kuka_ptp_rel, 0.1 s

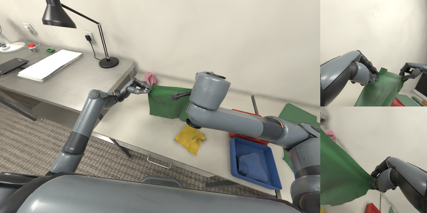R joints 46 51 -52 144 13 -115 70, 480 -131 1091, 28 -27 -92, 95 -6 31, 0, tips 19 46 121, 24 57 125, 6 44 123, -14 43 56. L joints 0 29 1 116 113 -50 0, 509 106 1051, -11 -99 -12, -90 15 -40, 0, tips 16 -38 125, 24 -51 125, 6 -49 124, -14 -43 56. Torso joints 671. Base. Head 6 52. Camera 125 8 1418, 61 6 -79, 10 -99 0

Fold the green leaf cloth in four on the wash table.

; hold
